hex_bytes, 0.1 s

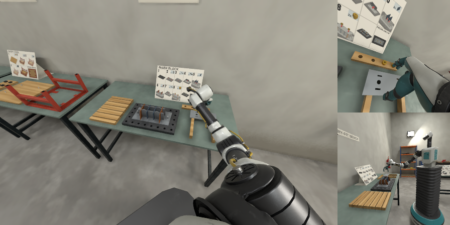R 242 536 634, -2 100 5, 54 -3 84, 86, tips 15 -4 124, 24 97 126, 6 97 125, -9 40 66, -21 39 59. Base. Head -32 42. Camera 636, 1 68 73, 100 -1 0

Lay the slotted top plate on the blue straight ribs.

79B81B84A82A7D96F41B7800800800800800800800800800800800800800800800800800800800800
